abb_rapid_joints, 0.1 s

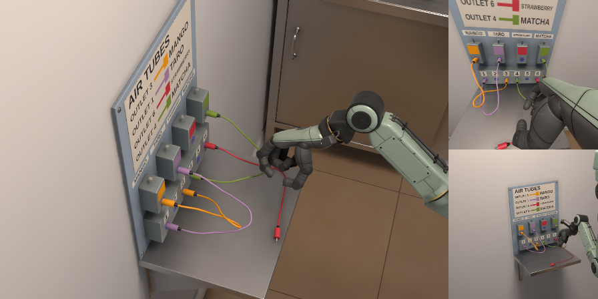R joints 13 2 119 18 -83 24, 583 -1 126, 11 49 -86, 93 -37 -9, 14, tips 22 33 129, 23 79 130, 8 52 89, -14 48 80. Torso joints 731. Camera 420 879 1291, 20 -61 -77, -94 -33 1
MoveAbsJ [13.2,2.4,119.0,18.3,-83.3,24.0], vmax, fine, tool0;
g_MoveTo 13.5;
Set_thumb [22.0,33.2,128.7];
Set_index [23.4,79.4,130.4];
Set_middle [8.3,52.3,89.2];
Set_ring [-13.7,48.0,79.6];
Set_torso [730.5];

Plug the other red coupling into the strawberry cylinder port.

MoveAbsJ [15.4,1.1,113.4,28.4,-80.1,7.6], vmax, fine, tool0;
g_MoveTo 14.1;
Set_thumb [22.2,32.4,129.2];
Set_index [23.1,80.2,130.0];
Set_middle [8.3,52.6,88.8];
Set_ring [-13.7,48.0,79.7];
